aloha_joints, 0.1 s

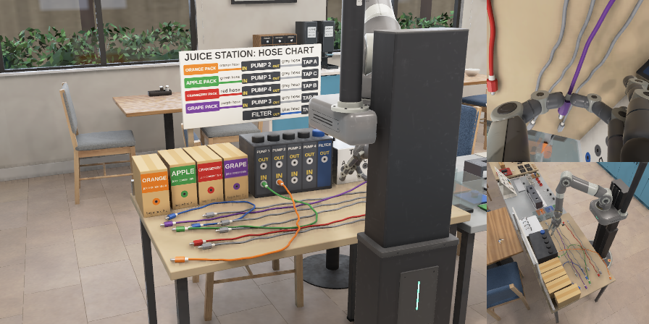R joints 25 60 -2 114 4 -3 -56, 474 -224 861, 11 -9 -99, 89 45 5, 8, tips 0 -17 158, 30 100 174, 0 14 160, -30 106 171. Torso joints 979. Base. Camera -1181 764 1508, 92 -28 -29, -30 -96 -2
[0.441, 1.051, -0.038, 1.995, 0.072, -0.046, -0.974, 0.05, 0.000, -0.017, 0.158, 0.030, 0.100, 0.174, 0.000, 0.014, 0.160, -0.030, 0.106, 0.171, 0.979, 0.000, 0.000, 0.000]

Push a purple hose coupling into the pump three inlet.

[0.475, 0.919, -0.010, 2.111, 0.002, -0.038, -1.025, 0.00, 0.000, -0.001, 0.148, 0.030, 0.097, 0.175, 0.000, -0.014, 0.142, -0.030, 0.106, 0.171, 0.979, 0.000, 0.000, 0.000]
